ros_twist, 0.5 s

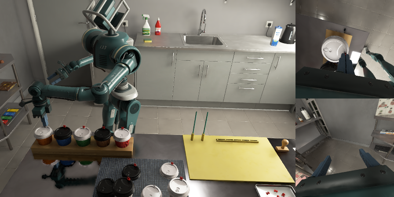R 362 -371 84, 93 0 -37, 0 -100 0, 89. L 567 210 134, 0 0 -100, -62 -79 0, 1. Base. Camera 745 1307 898, -53 -67 -52, -79 61 3

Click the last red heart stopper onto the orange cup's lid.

right_twist: {linear: {x: 0.000, y: 0.000, z: 0.000}, angular: {x: 0.00, y: 0.00, z: 0.00}}
right_gripper: {position: 0.089}
left_twist: {linear: {x: 0.001, y: -0.001, z: -0.013}, angular: {x: 0.00, y: 0.00, z: 0.00}}
left_gripper: {position: 0.000}
cmd_vel: {linear: {x: 0.000, y: 0.000}, angular: {z: 0.000}}
